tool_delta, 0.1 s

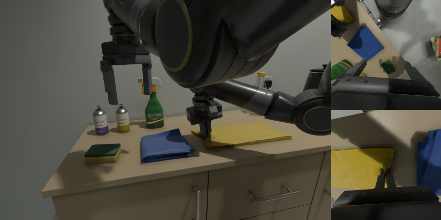R 139 268 545, 15 98 16, -97 17 -17, 6. L -87 77 405, 0 100 0, -56 0 -83, 110. Camera 286, -1 29 96, 100 4 0

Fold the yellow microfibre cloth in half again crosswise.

R500499499499500500499 L500500500500500500500
